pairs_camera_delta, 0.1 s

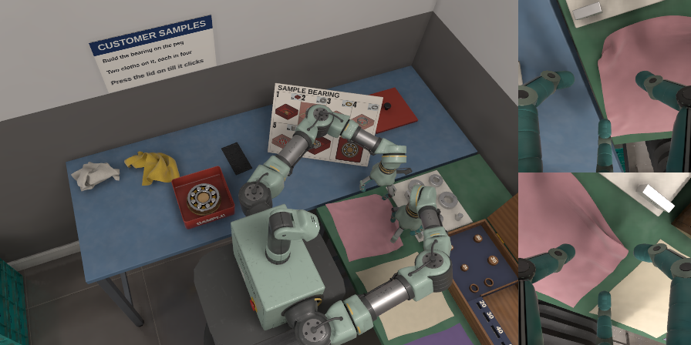R 510 210 1625, -5 54 84, 36 79 -49, 75, tips 0 -46 147, 39 23 147, -39 23 147. L 447 60 1718, -3 51 86, 58 71 -40, 78, tips 0 48 146, 41 -23 147, -40 -23 147. Base. Camera 1560, 1 -54 -84

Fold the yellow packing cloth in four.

R: position x=-16 y=+0 z=+10 rotation rx=+0.3 ry=-6.9 rz=-8.6 grip=+13 thumb thumb_x=+0 thumb_y=-6 thumb_z=+0 index index_x=+5 index_y=+3 index_z=+0 middle middle_x=-5 middle_y=+3 middle_z=+0 | L: position x=-10 y=-8 z=+21 rotation rx=+1.6 ry=-0.5 rz=+0.3 grip=+14 thumb thumb_x=+0 thumb_y=+6 thumb_z=+0 index index_x=+6 index_y=-3 index_z=+0 middle middle_x=-6 middle_y=-3 middle_z=+0 | base forward=+0 left=+0 turn_left=+0.0
